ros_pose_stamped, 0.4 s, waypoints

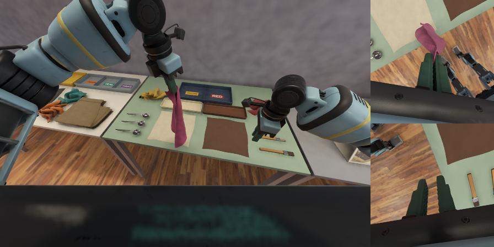R 380 -279 1034, 0 -1 -100, 94 -35 1, 16. L 462 44 1197, 13 -17 -98, -78 -62 0, 2. Base. Head 0 49. Camera 94 0 1436, 66 0 -75, 0 -100 0
right_pose: {position: {x: 0.3805, y: -0.2794, z: 1.0342}, orientation: {x: 0.822, y: 0.570, z: 0.000, w: 0.004}}
right_gripper: {position: 0.0158}
left_pose: {position: {x: 0.4618, y: 0.0444, z: 1.1967}, orientation: {x: 0.895, y: -0.433, z: 0.098, w: 0.048}}
left_gripper: {position: 0.0021}
base: {forward: 0.0000, left: 0.0000, turn_left: 0.000}
head: {pan: 0.002, tilt: 0.851}

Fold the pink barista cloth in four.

right_pose: {position: {x: 0.3846, y: -0.2748, z: 1.0311}, orientation: {x: 0.795, y: 0.604, z: 0.014, w: 0.045}}
right_gripper: {position: 0.0208}
left_pose: {position: {x: 0.4619, y: 0.0435, z: 1.1967}, orientation: {x: 0.887, y: -0.449, z: 0.098, w: 0.050}}
left_gripper: {position: 0.0045}
base: {forward: 0.0000, left: -0.0001, turn_left: 0.000}
